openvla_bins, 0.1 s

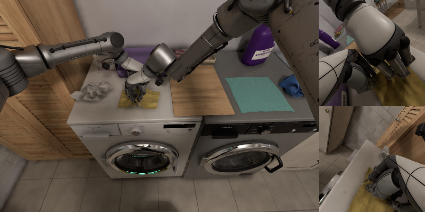R -99 -31 692, 0 66 75, -100 -4 4, 0, tips 18 45 133, 25 60 135, 6 61 135, -11 57 132. L -96 -94 746, 0 65 76, -100 -4 3, 0, tips 18 -45 132, 24 -60 135, 6 -60 134, -11 -57 132. Base. Head 0 49. Camera 552, 0 -66 -76

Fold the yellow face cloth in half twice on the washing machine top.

126 123 124 128 128 128 0 128 128 128 128 128 128 128 128 128 128 128 128 126 122 123 128 127 127 0 128 127 128 128 129 128 128 128 128 128 128 128 128 128 128 128 128
